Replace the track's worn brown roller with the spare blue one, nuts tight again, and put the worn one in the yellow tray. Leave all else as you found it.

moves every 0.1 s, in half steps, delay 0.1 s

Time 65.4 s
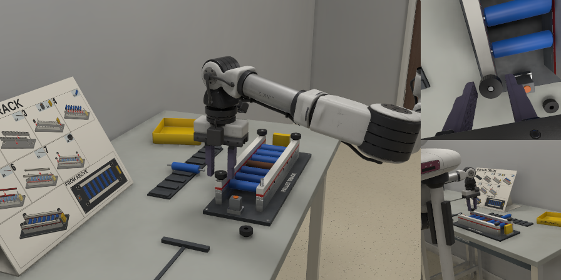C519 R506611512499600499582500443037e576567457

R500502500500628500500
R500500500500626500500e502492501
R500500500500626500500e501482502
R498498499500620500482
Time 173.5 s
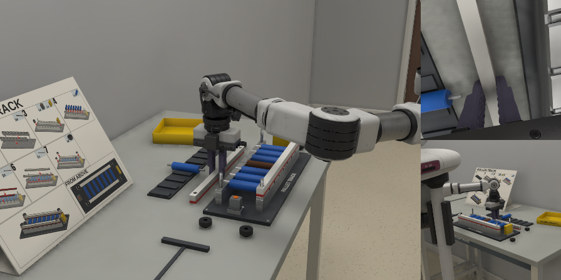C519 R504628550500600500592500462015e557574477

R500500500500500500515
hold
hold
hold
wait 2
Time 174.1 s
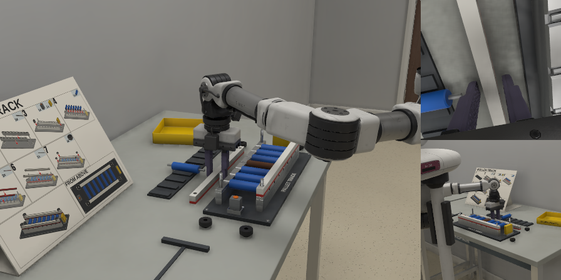C519 R504628550500600500592500462030e557574477

R500498500
R502488501
R502478499
R502470499
R502466499
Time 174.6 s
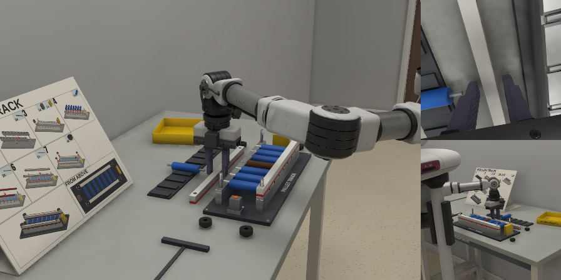C519 R505626550500600500592500462030e557572477

R502460499
R505454497
R514432496
R526414491
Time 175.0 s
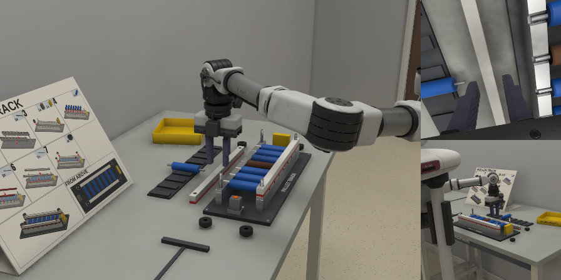C519 R506617550500600500592500462030e558567477

R552420478e529466471
R579444465e546472451
R605474454500500500500e572460431
R618494451e584464425
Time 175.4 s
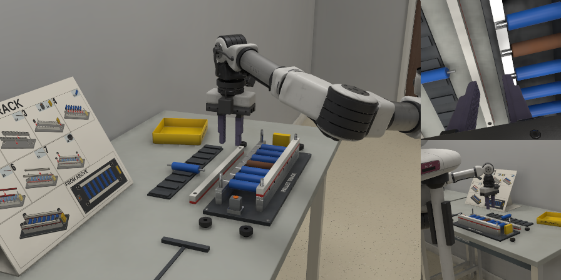C519 R517603545499600500592501462030e567559468

R615516454
R597528461
R566534473
R537528486
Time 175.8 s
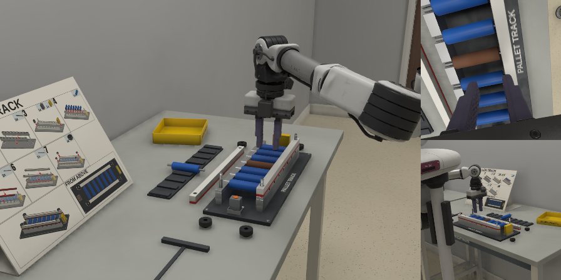C519 R539606536499600500592501462030e581559456

R514518496
R504508499
hold
hold
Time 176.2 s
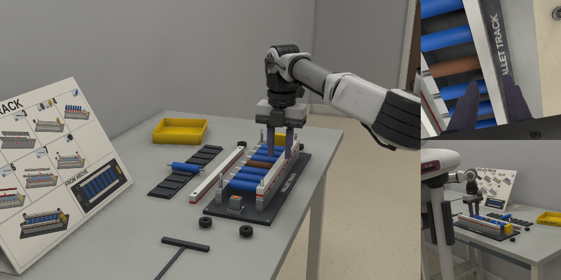C519 R542609535499600500592500462030e582560455

hold
R500510500
R499522502
R498534501
R498540501
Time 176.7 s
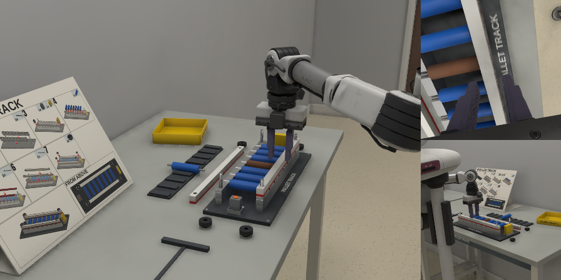C519 R542612535500600500592500462030e581562454

R498532499
R500518500
R501506498
hold
